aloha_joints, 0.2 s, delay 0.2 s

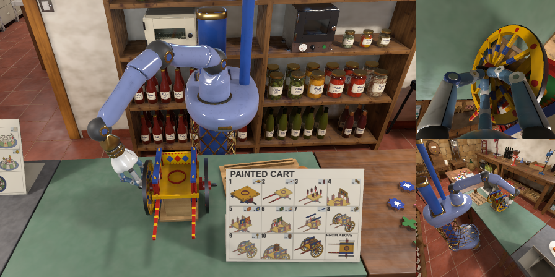R joints 39 60 1 63 16 72 -136, 530 -283 132, 0 37 -93, 0 93 37, 8, tips 0 -10 144, 12 5 145, -12 5 146. Torso joints 595. Base. Camera 1361 -47 937, -80 1 -60, 3 100 -2
[0.686, 1.053, 0.024, 1.092, 0.288, 1.253, -2.367, 0.06, 0.000, -0.010, 0.144, 0.012, 0.005, 0.145, -0.012, 0.005, 0.146, 0.595, 0.000, 0.000, 0.000]

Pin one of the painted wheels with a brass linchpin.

[0.686, 1.057, 0.024, 1.085, 0.287, 1.260, -2.364, 0.10, 0.000, -0.014, 0.144, 0.015, 0.006, 0.146, -0.015, 0.006, 0.146, 0.595, 0.000, 0.000, 0.000]
